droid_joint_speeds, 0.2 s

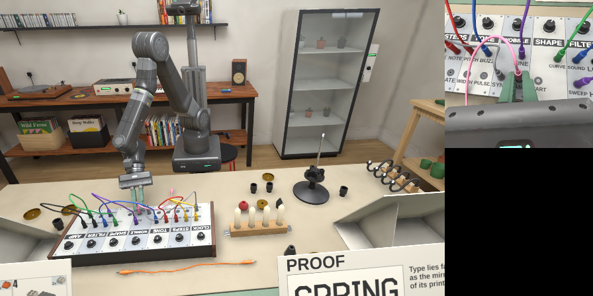R joints 30 40 97 77 28 -107, 537 -185 87, 70 13 -71, 19 -98 0, 10. Torso joints 455. Base. Camera 1167 92 668, -87 4 -49, 5 100 -2

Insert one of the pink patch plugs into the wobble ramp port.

[0.02, 0.08, 0.00, 0.13, 0.00, -0.16, 1.00, 0.000, 0.000, 0.000, 0.00]
